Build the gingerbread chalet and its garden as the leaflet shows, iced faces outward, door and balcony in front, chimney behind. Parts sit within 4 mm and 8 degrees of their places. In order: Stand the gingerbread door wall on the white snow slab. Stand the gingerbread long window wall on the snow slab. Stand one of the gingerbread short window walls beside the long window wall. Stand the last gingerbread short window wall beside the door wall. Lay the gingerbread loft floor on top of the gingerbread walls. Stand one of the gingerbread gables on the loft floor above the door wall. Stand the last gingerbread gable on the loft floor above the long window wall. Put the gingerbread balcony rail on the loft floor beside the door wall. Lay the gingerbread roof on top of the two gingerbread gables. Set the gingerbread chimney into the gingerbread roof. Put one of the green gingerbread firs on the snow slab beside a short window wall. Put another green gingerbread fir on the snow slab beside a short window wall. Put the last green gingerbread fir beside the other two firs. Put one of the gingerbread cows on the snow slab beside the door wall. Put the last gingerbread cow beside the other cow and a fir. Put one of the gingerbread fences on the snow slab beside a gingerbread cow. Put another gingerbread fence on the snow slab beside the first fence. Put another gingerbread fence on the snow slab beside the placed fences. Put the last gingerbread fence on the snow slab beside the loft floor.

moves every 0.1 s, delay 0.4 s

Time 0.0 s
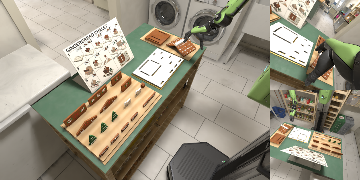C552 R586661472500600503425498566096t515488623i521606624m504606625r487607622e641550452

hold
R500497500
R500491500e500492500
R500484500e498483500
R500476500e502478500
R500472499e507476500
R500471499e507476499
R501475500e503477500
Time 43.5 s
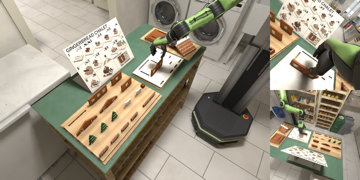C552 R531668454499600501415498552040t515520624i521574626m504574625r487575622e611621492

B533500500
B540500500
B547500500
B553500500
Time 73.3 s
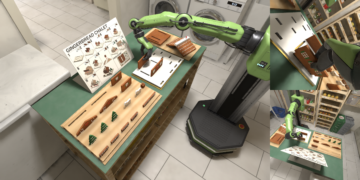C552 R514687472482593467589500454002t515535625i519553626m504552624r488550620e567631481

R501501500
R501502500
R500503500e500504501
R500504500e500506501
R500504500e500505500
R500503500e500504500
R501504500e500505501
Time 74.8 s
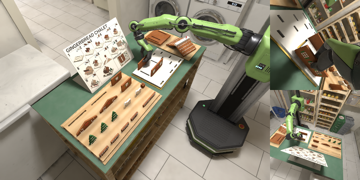C552 R514691472482593467589500454002t515535625i519553626m504552624r488550620e567635481

hold
Rt501511497i501491497m500499500r500499500
Rt499500500i500499500m500499500r500499500
Rt500499500i499501500m500502500r500502500
Rt500498500i499503500m500503500r500503500
Rt500497500i499506501m500504500r500505500
R500501500t500493499i500513499m500509500r500511500
Rt500485499i500522499m500516501r500515501
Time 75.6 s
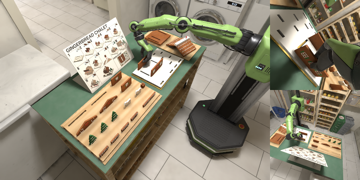C552 R515692472482593467589500454004t515533625i520554627m504552625r488549621e567635481

Rt500487500i501519498m500517501r500518501
Rt500494500i502511499r500514501
hold
Ri501499500
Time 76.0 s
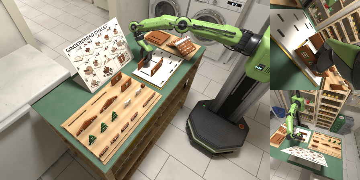C552 R514692472482593467589500454016t515528625i519560627m504559624r488558620e567635481

hold
hold
hold
R500498499
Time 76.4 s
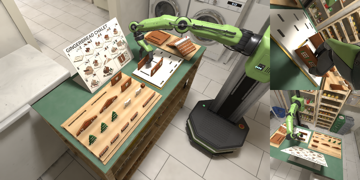C552 R514692472482593467589500454040t515519624i521574625m504574625r488575622e567635481

R500492499e500493500
R500483500e500484501
R501476500e500478501
R501473500e500477500
R501474500e500478500
R500476500e500478500
R500478500e500478501
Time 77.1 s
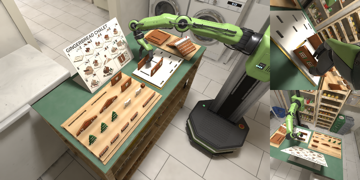C552 R514688472482593467589500454040t515519624i521574625m504574625r488575622e567632481

R501480499e500478501
R501485499e500480502
R501492500e500488502
Re500497501
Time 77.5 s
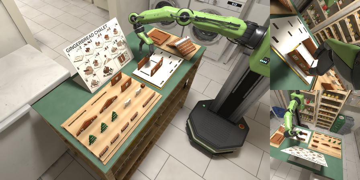C552 R514677472483593467589500454040t515519624i521574625m504574625r488575622e567622481

hold
hold
hold
hold
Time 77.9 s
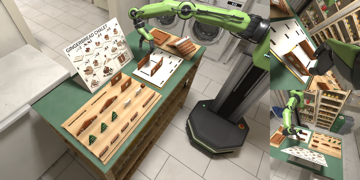C552 R515671472482593467589500454040t515519624i521574625m504574625r488575622e567614481

Rt500498500i501503501m500501500
Rt500490501i501513502m500508501r500492497
Rt500478501i502522501m501519501r501476482
Rt500473499i502523499m502527500r502466458
Rt500479497i502519497m502524499r502476453
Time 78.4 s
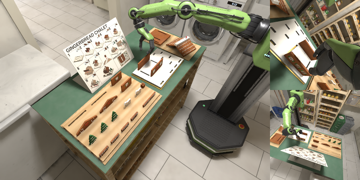C552 R515671472482593467589500454040t515519624i521574625m504574625r488575622e567614481

Rr501491466
hold
Rr500500495
Rt500499500
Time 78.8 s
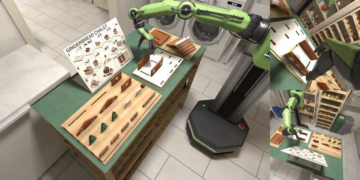C552 R515671472482593467589500454088t515495625i523599626m506597626r489543591e567614481

hold
hold
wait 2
B505500500
B517500500
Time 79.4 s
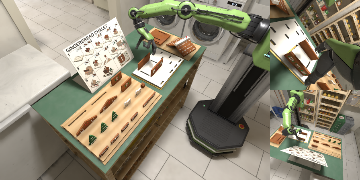C552 R515671472482593467589500454096t515488623i524606624m506606625r490540567e567614481

R499500498500500500500 B531500500
B544500500
B554500500
B560500500
R500500500 B561500500
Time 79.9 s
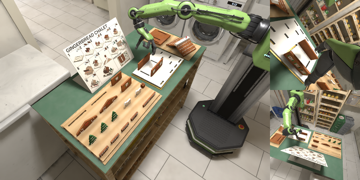C552 R513670471482592466589500454096t515488623i524606624m506606625r490540567e565614479

B557500500
B550500499
B540500499
B527500500
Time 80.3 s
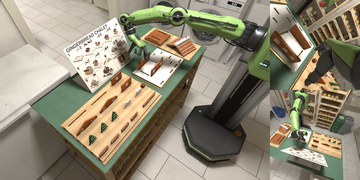C552 R499671453482592466589500454096t515488623i524606624m506606625r490540567e551614462

B512500500
hold
hold
hold
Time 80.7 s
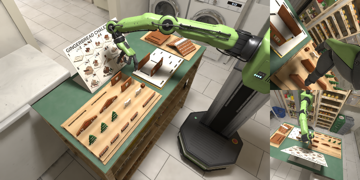C552 R485671436482593467589500454096t515488623i524606624m506606625r490540567e538614445

hold
hold
hold
hold
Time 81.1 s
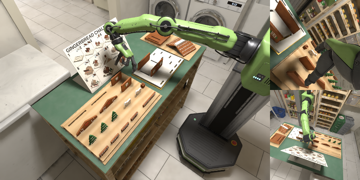C552 R484671434482593466589500454096t515488623i524606624m506606625r490540567e536614443

R501501498t500513502i500493501m500493500
R500503496501501499500t500517502i500488501m500488500
R500505495502502499500t500515501i500487501m500488500
R501506494502503498500t500511500i500489500m500488500
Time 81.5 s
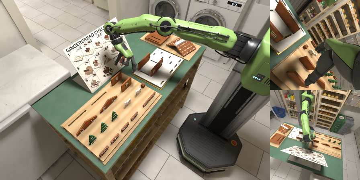C552 R484671434482593466589500454096t515488623i524606624m506606625r490540567e536614443

R502508492502503498500t500511500i500489500m500488500
R501510490502503498500t500513500i500490500m500488500
R501511489502504498500t500511500i500489500m500488500
R501510489502504498500t500503500i500490500m500493500
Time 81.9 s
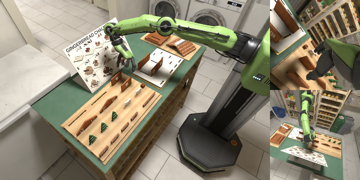C552 R484672433483593468588500453077t515503625i524594626m506595625r490540567e536614443

R502510490501504498500t500502500i500495500m500495500
R502511490501504499500
R502511489501504499500t500509498i500497499m500495499r500501498
R502510489501504499500t500502499m500498499r500500499
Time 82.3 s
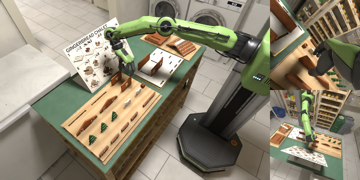C552 R484676429484595472586499448049t515517625i524581626m506581626r490540567e535614442

R501508490501504500500t500508499i500494499m500495499r500500498
R501507492500503500500t500497501i500501501m500501501r500500501
R502506494500502500500i500502501m500501501
R501504496
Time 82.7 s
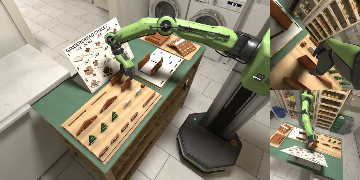C552 R485681424485596475582498443040t515520624i524575625m506575625r490540566e536613442

R501502498500501500500
hold
hold
hold
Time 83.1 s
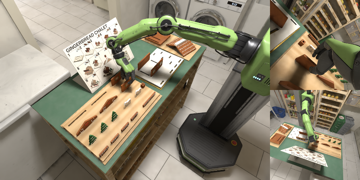C552 R486684421484596476580498440037t515522624i524573626m506574625r490540566e536612442

hold
R500500500
R500504500e500505499
R500510500e500511499
R500513500e500514499
R500510500e500510499
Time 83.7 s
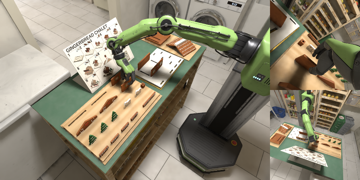C552 R486685420484596476579498439039t515520625i524574626m506574626r490540566e536612442

hold
hold
R501499499
hold
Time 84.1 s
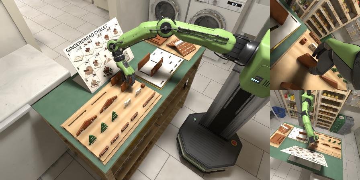C552 R486689420484596476579498439039t515520625i524574626m506574626r490540566e536616442

hold
Rt500506500i500494500m500495500
hold
Rt500506500i500494500m500494500
Rt500505500i500494500m500494500
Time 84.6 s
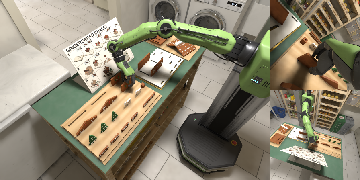C552 R486689420484596476579498439039t515520625i524574626m506574626r490540566e536617442

Rt500505500i500494500m500494500
Rt500505500i500493500m500494500
Rt500505500i500493500m500494500
Rt500505500i500493500m500494500
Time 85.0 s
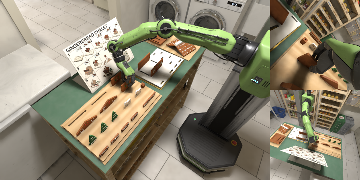C552 R486689420484596476579498439026t515526625i524567626m506568626r490540566e536617442

Rt500505500i500493500m500494500
Rt500505500i500493500m500494500
Rm500494499
Rt500502499m500499499
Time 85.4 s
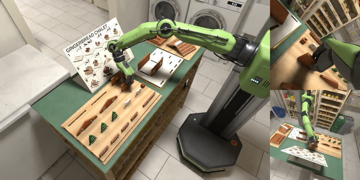C552 R486689420484596476579498439012t515532625i524559626m506560626r490540566e536617442

Rt501511496i498493497m500497498r500500499
Rt502520493i497490496m499494497r500500497
R500500500t502524490i497488494m499491495
Rt502523491r500500497
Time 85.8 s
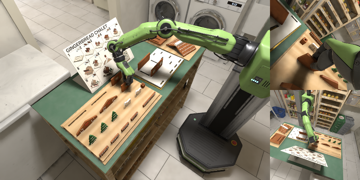C552 R486689420484596476579498439005t515534625i524554627m506554626r490540566e536617442

Ri497487494m500491495r500500497
Ri496487495
Rr500500497
hold
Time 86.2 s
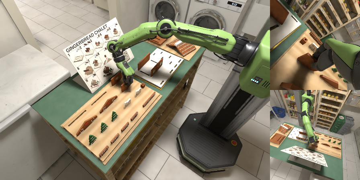C552 R486689420484596476579498439002t515536624i524553626m506554625r490540564e536617442

Rr500501497
R500498500
R500494500e500494499
R500488500r500501498e500487499
R501482500e500481500
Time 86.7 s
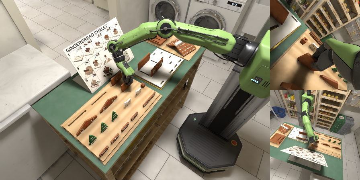C552 R486689420484596476579498439002t515536624i524554626m507554625r490540560e536617442

R501477500e500478499
R501472500e500476499
R500471499e500476499
R501474499e500477499
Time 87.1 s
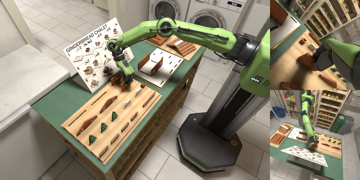C552 R486687420484596476579498439002t515536624i523554626m507554625r490542557e536614442

R501477500e500478499
R501477500e500478500
R501477500e500478500
R501476500e500478500
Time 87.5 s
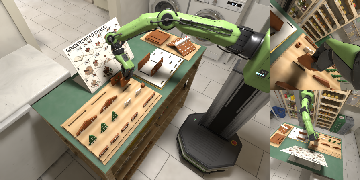C552 R486676420484596476579498439002t515536624i523553626m507554625r490542556e536604442

R501476500e500478500
R501477500e500478500
R501478500e500478500
R501477500e500478500
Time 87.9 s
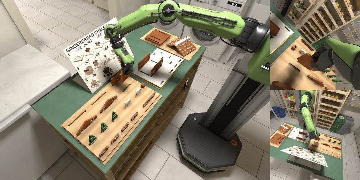C552 R486666420484596476579498439002t515536624i523553626m507554625r490542556e536594442

R501478500e500478500
R501482499e500479500
R501489499e500485500
R500495500
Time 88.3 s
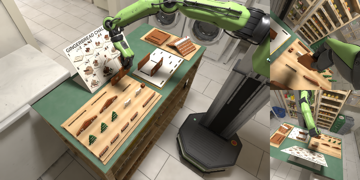C552 R486656420484596476579498439002t515536624i523553626m507554625r490542556e536584442

hold
hold
R500499500
Rt503523491m498491496r500501499
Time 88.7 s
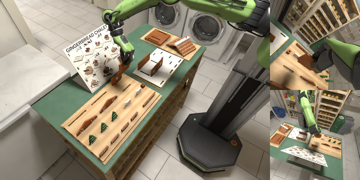C552 R486648420484596476579498439002t515536624i523553626m507554625r490542556e536576442

hold
B494500500
B483500500
B470500500
